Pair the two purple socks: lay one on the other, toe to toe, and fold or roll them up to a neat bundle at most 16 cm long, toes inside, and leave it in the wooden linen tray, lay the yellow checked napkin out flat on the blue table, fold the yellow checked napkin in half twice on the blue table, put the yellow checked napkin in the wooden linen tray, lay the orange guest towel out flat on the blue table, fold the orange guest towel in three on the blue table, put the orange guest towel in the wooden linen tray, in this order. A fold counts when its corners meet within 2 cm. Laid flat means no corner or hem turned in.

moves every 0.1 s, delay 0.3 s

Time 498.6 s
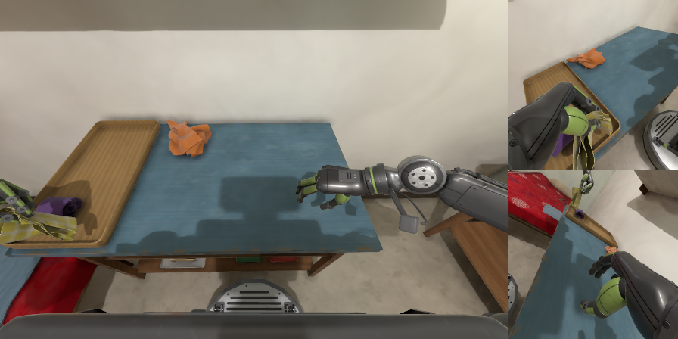C551 R543607309471595508408470524050t515514624i524579625m506580625r490540566l478539559e636564253 L381592293541590488473500404000t512464626i525451625m503448627r490457556l478459551e377538207 E500551

L513499500 B500513500
L513500501 B500513500
L514499501 B500514500
L516499500 B500515500
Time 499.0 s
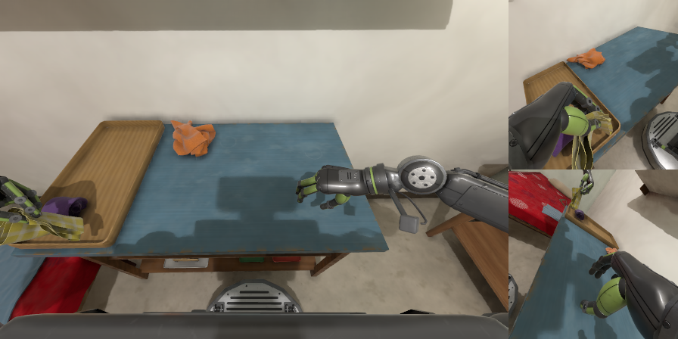C551 R543607309471595508408470524050t515514624i524579625m506580625r490540566l478539559e636564253 L386592293541590488473500404000t512464626i525451625m503448627r490457556l478459551e378538205 E500551

L517499500 B500515500
L516499500 B500516500
L517499500 B500516500
L517499501 B500517500
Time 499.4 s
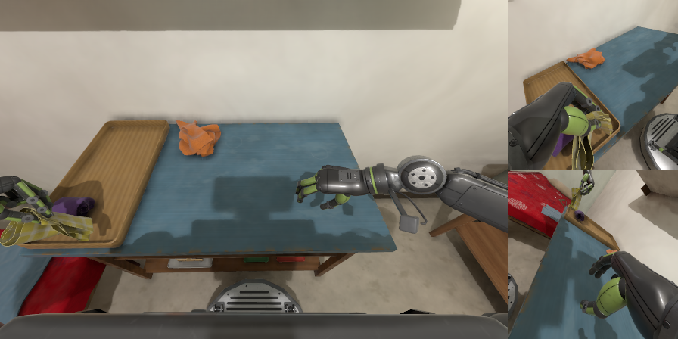C551 R543607310471595508408470524050t515514624i524579625m506580625r490540566l478539559e636564253 L392592293541590488473500404000t512464626i525451625m503448627r490457556l478459551e378537204 E500551

L517499501 B500517499
L517499500 B500517499
L517500500 B500517500
L518499500 B500517500
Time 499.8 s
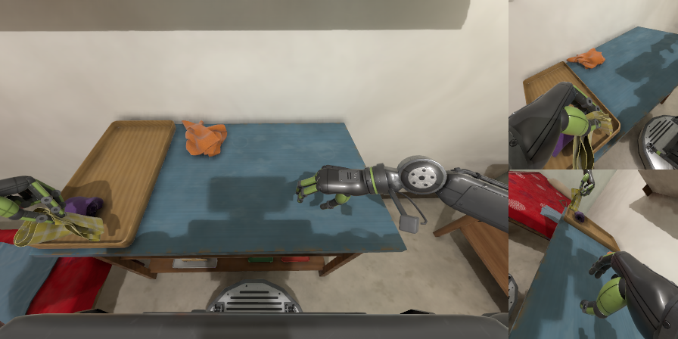C551 R543607310471595508408470524050t515514624i524579625m506580625r490540566l478539559e636564253 L399592293541590488473500404000t512464626i525451625m503448627r490457556l478459551e378536203 E500551

L518499501 B500517500
L517499500 B500517500
L517499500 B500516500
L516499500 B500516500
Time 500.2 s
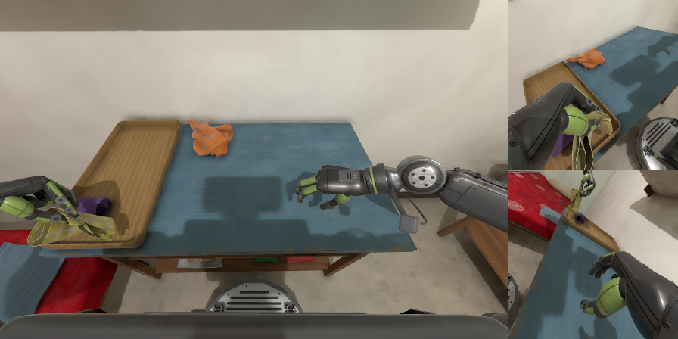C551 R543607310471595508408470524050t515514624i524579625m506580625r490540566l478539559e637564253 L407592293541590488473500404000t512464626i525451625m503448627r490457556l478459551e380535203 E500551

L516500501 B500516500
L516500501 B500515500
L515499500 B500514500
L514499500 B500513500
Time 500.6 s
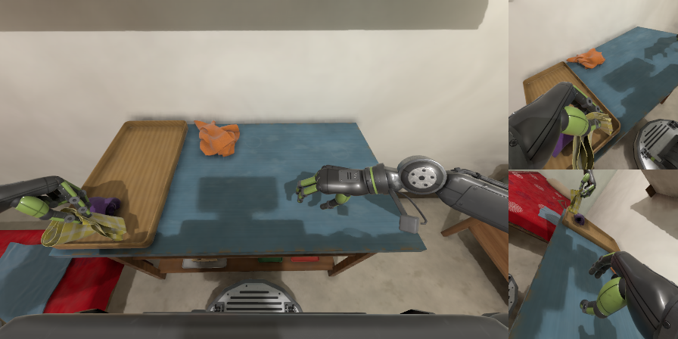C551 R543607310471595508408470524050t515514624i524579625m506580625r490540566l478539559e635564253 L413592293541590488473500404000t512464626i525451625m503448627r490457556l478459551e379534203 E500551

L513499500 B500513500
L512499501 B500512500
L511499501 B500511500
L511499500 B500510500
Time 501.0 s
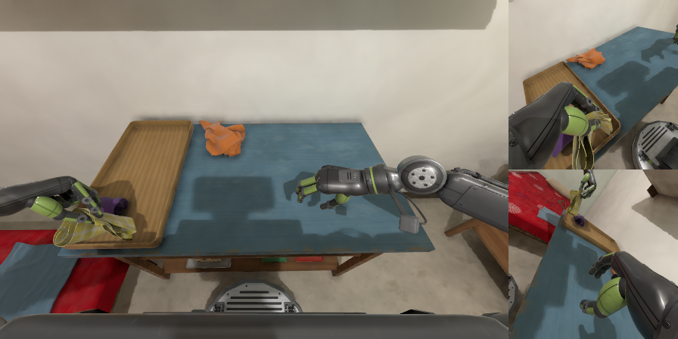C551 R543607310471595508408470524050t515514624i524579625m506580625r490540566l478539559e636564253 L420592293541590488473500404000t512464626i525451625m503448626r490457556l478459551e379533204 E500551

L510499500 B500509500
L508499500 B500507500
L507499500 B500506500
L506499501 B500505500
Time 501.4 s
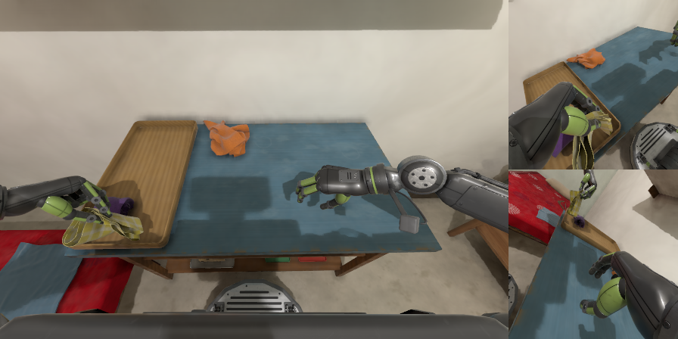C551 R543607309471595508408470524050t515514624i524579625m506580625r490540566l478539559e636564253 L423592293541590489473500404000t512464626i525451625m503448627r490457556l478459551e379532205 E500551

L505500501 B500504500
B500503500
L502499500
hold
